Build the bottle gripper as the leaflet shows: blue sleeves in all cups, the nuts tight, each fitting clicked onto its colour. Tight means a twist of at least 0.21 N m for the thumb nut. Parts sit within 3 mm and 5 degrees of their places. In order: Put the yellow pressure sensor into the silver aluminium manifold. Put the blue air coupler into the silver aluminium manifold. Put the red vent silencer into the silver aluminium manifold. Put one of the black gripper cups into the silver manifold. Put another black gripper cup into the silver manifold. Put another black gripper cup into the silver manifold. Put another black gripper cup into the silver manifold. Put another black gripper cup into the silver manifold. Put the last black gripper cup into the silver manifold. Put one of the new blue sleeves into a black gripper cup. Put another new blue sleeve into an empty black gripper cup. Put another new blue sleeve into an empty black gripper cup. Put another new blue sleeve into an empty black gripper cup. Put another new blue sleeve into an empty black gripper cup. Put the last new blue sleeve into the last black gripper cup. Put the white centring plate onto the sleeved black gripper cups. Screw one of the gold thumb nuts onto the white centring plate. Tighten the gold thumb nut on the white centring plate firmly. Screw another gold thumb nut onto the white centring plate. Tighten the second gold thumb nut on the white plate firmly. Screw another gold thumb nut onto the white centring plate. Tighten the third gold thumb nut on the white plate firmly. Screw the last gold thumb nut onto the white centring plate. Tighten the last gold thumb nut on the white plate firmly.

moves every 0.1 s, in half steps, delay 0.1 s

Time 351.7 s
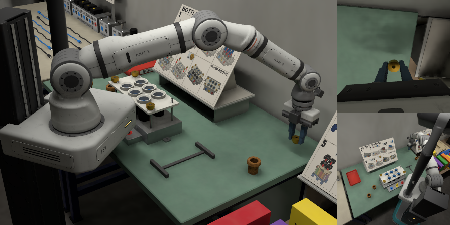C530 R609714574500600500568500427029e528611560

hold
hold
R495486503500490500500
R487470505500478500500
R460452513500456500500
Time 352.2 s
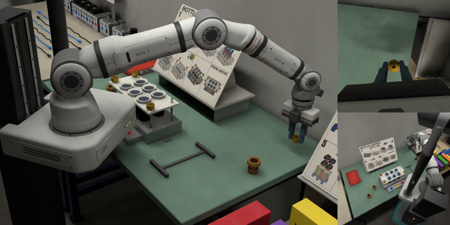C530 R608711574500600500573500432029e527608560

R433446521500440500500
R413448530500428500500
R403456532500424500500
R399464533500422502500
R397468534498424502500
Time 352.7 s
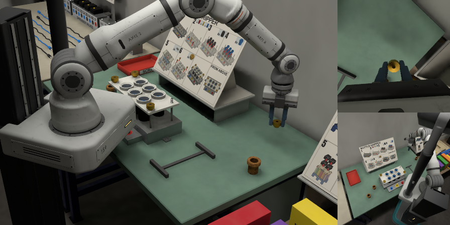C530 R587700581501600500599499486029e515583563

R397470536498424502500
R397470536500422500500
R397468536500422500500
R397468534500422502500
R397470534500424502500
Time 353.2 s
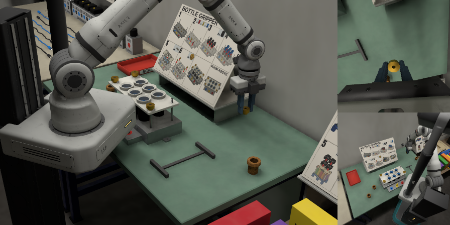C530 R561692590500600500586500552029e499566568

R397470536500424502500
R397470536500422500500
R397468536500422500500
R397470534500424502500
R397470534500424502500
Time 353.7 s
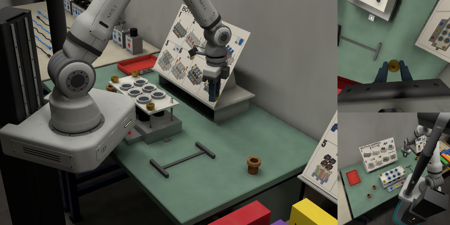C530 R534684598500600500534500594029e482554570

R397470536500422502500
R397472536500422500500
R399478535500426500500
R407488532500432502500
R432500524500446502500
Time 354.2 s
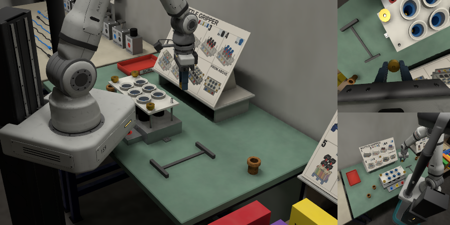C530 R509679607501600500469500595029e465546571

R460512513500464502500
R485512506
R496506501500496500500
R500500502500500500500
hold
